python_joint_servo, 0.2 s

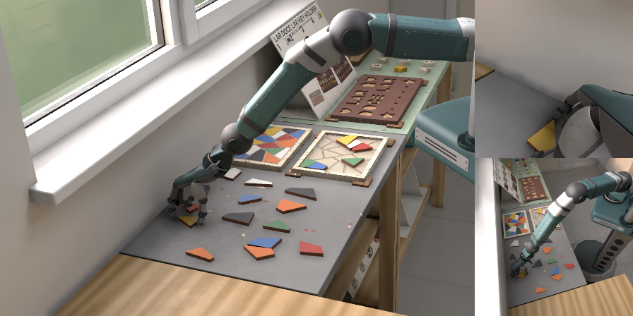R joints -62 73 65 1 28, 381 661 15, -20 24 -95, 77 64 0, 41, tips 15 8 124, 15 85 125, 6 44 75. Torso joints 661. Base. Camera -1030 974 866, 85 -28 -44, -34 -94 -8
arm.servo_j([-1.079, 1.274, 1.143, 0.014, 0.495])
arm.gripper.move(0.041)
arm.move_thumb(0.015, 0.008, 0.124)
arm.move_index(0.015, 0.085, 0.125)
arm.move_middle(0.006, 0.044, 0.075)
torso.move(0.661)
base.move(0.000, 0.000, 0.000)

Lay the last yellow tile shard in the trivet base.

arm.servo_j([-1.078, 1.273, 1.146, 0.011, 0.494])
arm.gripper.move(0.034)
arm.move_thumb(0.015, 0.013, 0.124)
arm.move_index(0.015, 0.080, 0.125)
